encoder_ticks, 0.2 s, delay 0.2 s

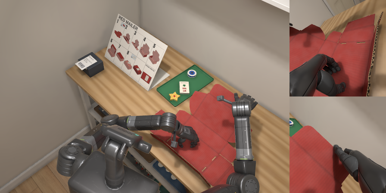R joints 84 37 -46 78 42 -79 31, 700 -291 960, 17 -1 -98, 98 -9 17, 0, tips 64 96 80, 23 82 105, 5 84 111, -13 79 106, -32 69 91. L joints 70 6 -62 96 50 -78 15, 475 -125 817, 0 0 -100, -52 86 0, 36, tips 17 -21 124, 21 -71 125, 4 -74 125, -12 -75 122, -28 -77 110. Torso joints 181. Base. Camera -206 -274 2045, 54 31 -78, 49 -87 -1
3000,2469,1526,2932,2531,1145,2399,0,64,96,80,23,82,105,5,84,111,-13,79,106,-32,69,91,2843,2118,1342,3135,2619,1159,2224,36,17,-21,124,21,-71,125,4,-74,125,-12,-75,122,-28,-77,110,181,0,0,2048

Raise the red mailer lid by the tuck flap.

3019,2494,1545,3031,2556,1048,2437,0,65,95,80,23,79,104,5,84,111,-13,79,106,-32,69,91,2833,2122,1336,3134,2610,1168,2221,39,15,-20,125,21,-74,125,4,-74,125,-12,-75,122,-28,-77,110,181,0,0,2048
